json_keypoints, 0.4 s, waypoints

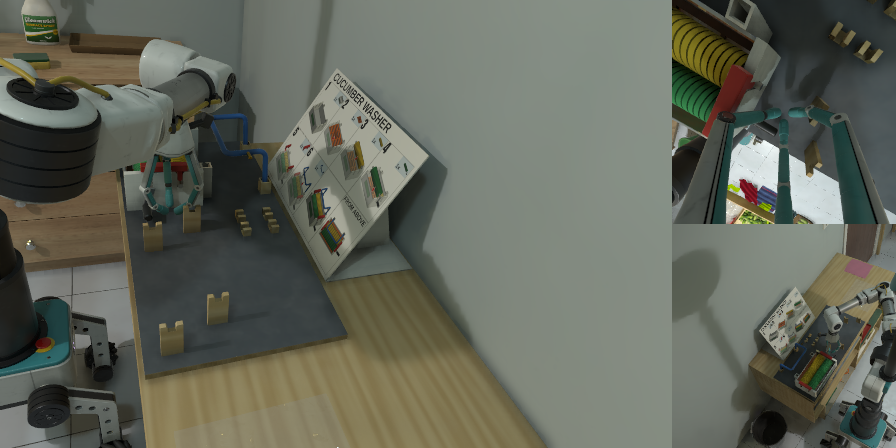R 376 -199 52, 0 14 -99, -4 -99 -14, 11, tips 0 -11 200, 11 8 200, -10 5 199. Base. Camera 245 -1050 635, 42 71 -57, 90 -41 16
{"arm": {"points": [375.6, -215.7, 171.0, 376.8, -183.7, 54.3, 375.5, -214.8, 49.9], "thumb": [0.0, -11.4, 199.6], "index": [10.8, 8.2, 200.2], "middle": [-9.9, 5.5, 199.4]}, "base": [0.0, 0.0, 0.000]}

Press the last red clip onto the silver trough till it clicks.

{"arm": {"points": [362.4, -220.3, 186.0, 363.6, -187.1, 69.4, 362.2, -221.3, 64.8], "thumb": [0.0, -15.4, 199.6], "index": [13.3, 7.5, 199.1], "middle": [-12.9, 7.5, 199.4]}, "base": [0.0, 0.4, 0.000]}
